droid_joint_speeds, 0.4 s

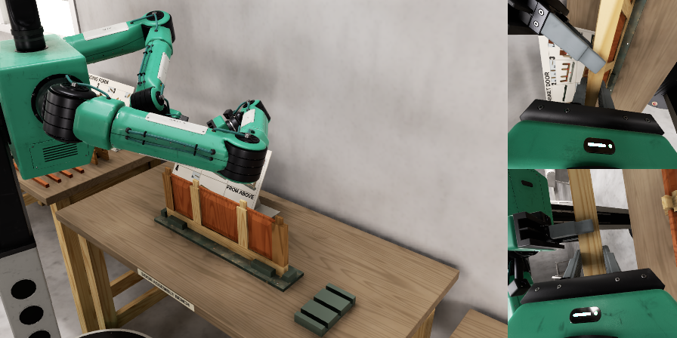R joints 71 39 -85 96 -44 102 152, 421 -134 1141, -86 26 -44, 49 15 -86, 40. L joints 100 -6 -106 118 71 -94 52, 399 -88 1138, 49 15 -86, -82 -26 -51, 22. Torso joints 820. Base. Camera -114 -1390 1775, 45 77 -46, 85 -52 -3

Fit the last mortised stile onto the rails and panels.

[0.00, 0.00, 0.00, 0.00, -0.01, 0.00, 0.00, 0.46, 0.00, 0.00, 0.00, 0.00, 0.00, 0.00, 0.00, 1.00, 0.000, 0.000, 0.000, 0.000]
